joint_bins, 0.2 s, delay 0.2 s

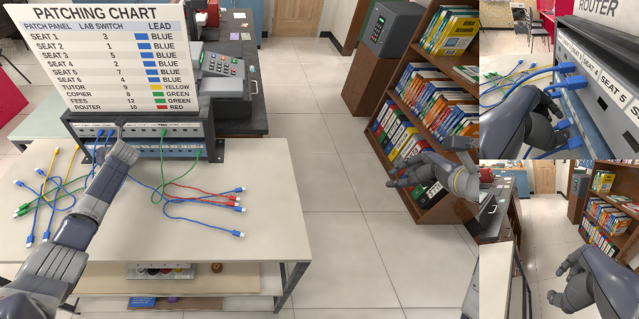R joints 76 35 -40 113 47 -90 32, 458 -371 1058, 28 45 -85, 85 -53 0, 15, tips 15 25 124, 15 68 125, 6 43 74, -10 40 66, -22 39 59. L joints 35 48 -51 52 -12 -59 122, 693 430 894, 65 0 -76, 0 -100 0, 10, tips 14 -29 125, 15 -64 126, 6 -44 74, -10 -40 66, -21 -39 59. Torso joints 633. Base. Head 0 47. Camera 112 0 1494, 68 0 -73, 0 -100 0

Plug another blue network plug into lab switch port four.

128 128 128 128 128 128 128 40 128 128 128 128 128 128 128 128 128 128 128 128 128 128 128 128 128 128 128 128 128 128 0 128 123 125 128 132 126 128 128 127 128 128 128 128 128 128 128 128 128 128 128 128
